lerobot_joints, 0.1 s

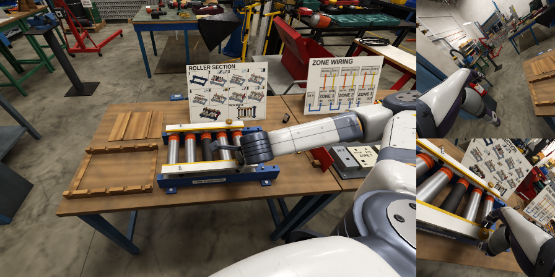R joints 80 73 -106 138 33 -85 108, 410 -312 134, -1 0 -100, 83 -55 -1, 39, tips 15 20 124, 24 73 125, 6 74 125, -10 41 66, -21 39 60. L joints 103 98 -63 129 80 -69 35, 441 395 485, 42 0 -91, -91 0 -42, 96, tips 15 12 123, 21 -106 124, 4 -106 125, -13 -107 122, -28 -104 102. Torso joints 794. Base. Camera 122 -36 656, 61 -31 -72, -45 -89 0
{"right_j1.pos": 79.9, "right_j2.pos": 73.0, "right_j3.pos": -106.2, "right_j4.pos": 137.8, "right_j5.pos": 32.6, "right_j6.pos": -85.3, "right_j7.pos": 107.6, "right_grip.pos": 40, "right_thumb_x.pos": 14.6, "right_thumb_y.pos": 20.0, "right_thumb_z.pos": 124.1, "right_index_x.pos": 24.1, "right_index_y.pos": 73.5, "right_index_z.pos": 125.1, "right_middle_x.pos": 6.4, "right_middle_y.pos": 74.0, "right_middle_z.pos": 125.0, "right_ring_x.pos": -10.3, "right_ring_y.pos": 40.5, "right_ring_z.pos": 66.1, "right_little_x.pos": -21.0, "right_little_y.pos": 39.3, "right_little_z.pos": 59.7, "left_j1.pos": 102.9, "left_j2.pos": 97.9, "left_j3.pos": -63.5, "left_j4.pos": 129.2, "left_j5.pos": 80.3, "left_j6.pos": -68.9, "left_j7.pos": 34.7, "left_grip.pos": 100, "left_thumb_x.pos": 15.0, "left_thumb_y.pos": 12.0, "left_thumb_z.pos": 123.1, "left_index_x.pos": 21.1, "left_index_y.pos": -105.7, "left_index_z.pos": 124.2, "left_middle_x.pos": 4.0, "left_middle_y.pos": -106.2, "left_middle_z.pos": 125.3, "left_ring_x.pos": -12.6, "left_ring_y.pos": -106.9, "left_ring_z.pos": 121.5, "left_little_x.pos": -28.2, "left_little_y.pos": -104.4, "left_little_z.pos": 102.2, "t1.pos": 793.9, "forward.pos": 0.0, "left.pos": 0.0, "turn_left.pos": 0.0}

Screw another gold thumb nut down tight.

{"right_j1.pos": 80.2, "right_j2.pos": 84.2, "right_j3.pos": -107.0, "right_j4.pos": 137.6, "right_j5.pos": 30.8, "right_j6.pos": -60.3, "right_j7.pos": 78.4, "right_grip.pos": 40, "right_thumb_x.pos": 14.8, "right_thumb_y.pos": 19.7, "right_thumb_z.pos": 124.1, "right_index_x.pos": 24.1, "right_index_y.pos": 73.9, "right_index_z.pos": 125.0, "right_middle_x.pos": 6.4, "right_middle_y.pos": 73.9, "right_middle_z.pos": 125.0, "right_ring_x.pos": -10.3, "right_ring_y.pos": 40.5, "right_ring_z.pos": 66.3, "right_little_x.pos": -21.5, "right_little_y.pos": 39.4, "right_little_z.pos": 59.0, "left_j1.pos": 102.9, "left_j2.pos": 97.9, "left_j3.pos": -63.5, "left_j4.pos": 129.2, "left_j5.pos": 80.3, "left_j6.pos": -68.9, "left_j7.pos": 34.7, "left_grip.pos": 100, "left_thumb_x.pos": 15.0, "left_thumb_y.pos": 12.0, "left_thumb_z.pos": 123.1, "left_index_x.pos": 21.1, "left_index_y.pos": -105.6, "left_index_z.pos": 124.2, "left_middle_x.pos": 4.0, "left_middle_y.pos": -106.2, "left_middle_z.pos": 125.3, "left_ring_x.pos": -12.6, "left_ring_y.pos": -106.9, "left_ring_z.pos": 121.5, "left_little_x.pos": -28.2, "left_little_y.pos": -104.4, "left_little_z.pos": 102.2, "t1.pos": 793.9, "forward.pos": 0.0, "left.pos": 0.0, "turn_left.pos": 0.0}
